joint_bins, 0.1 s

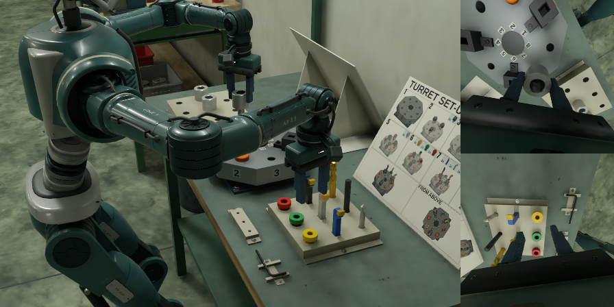R joints 99 74 -101 102 92 -87 103, 430 -401 152, 0 0 -100, -97 -25 0, 50. L joints 93 27 -87 98 93 -94 -71, 448 72 190, 0 0 -100, -60 80 0, 47. Torso joints 407. Base. Camera -49 -1308 798, 28 84 -47, 94 -34 -4

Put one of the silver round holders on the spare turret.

128 128 128 128 128 128 128 117 128 110 128 114 127 127 136 85 128 128 128 128
